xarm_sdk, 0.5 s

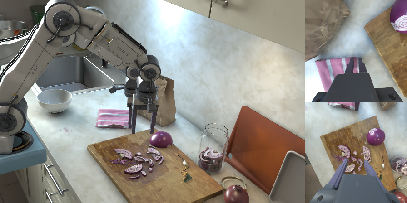R 689 -285 137, 6 13 -99, 91 -42 0, 51. L 778 -56 17, 0 0 -100, -47 -88 0, 13. Camera 106 -1168 780, 51 73 -45, 84 -54 8
right.set_servo_cartesian([689.4, -284.5, 137.2, 179.9, -8.0, 65.2])
right.set_gripper_position(543)
left.set_servo_cartesian([777.8, -56.0, 17.2, -179.7, 0.1, -28.1])
left.set_gripper_position(142)

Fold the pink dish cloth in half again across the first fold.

left.set_servo_cartesian([768.1, -35.5, 73.0, -179.7, 0.1, -28.1])
left.set_gripper_position(355)
